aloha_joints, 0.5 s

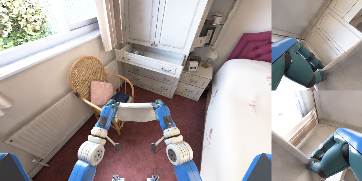R joints -27 6 -22 133 15 -2 -17, 459 -91 1076, 90 24 -37, 36 10 93, 0, tips 16 34 124, 22 46 124, 4 44 125. L joints -26 7 -22 133 15 -2 -17, 459 95 1076, 90 -24 -37, -36 9 -93, 0, tips 16 -33 124, 22 -47 125, 4 -45 124. Torso joints 707. Base. Head 0 45. Camera 131 0 1500, 71 0 -71, 0 -100 0
[-0.462, 0.118, -0.381, 2.325, 0.258, -0.029, -0.288, 0.00, 0.016, -0.033, 0.124, 0.022, -0.047, 0.125, 0.004, -0.045, 0.124, -0.463, 0.107, -0.389, 2.324, 0.258, -0.034, -0.303, 0.00, 0.016, 0.034, 0.124, 0.022, 0.046, 0.124, 0.004, 0.044, 0.125, 0.707, 0.000, 0.000, 0.000, 0.001, 0.786]

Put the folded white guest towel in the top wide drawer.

[-0.464, 0.120, -0.381, 2.327, 0.258, -0.028, -0.289, 0.00, 0.017, -0.046, 0.120, 0.020, -0.037, 0.120, 0.004, -0.042, 0.123, -0.465, 0.108, -0.389, 2.326, 0.258, -0.033, -0.303, 0.00, 0.019, 0.062, 0.112, 0.019, 0.028, 0.115, 0.005, 0.036, 0.119, 0.707, 0.159, -0.004, -0.085, 0.002, 0.786]
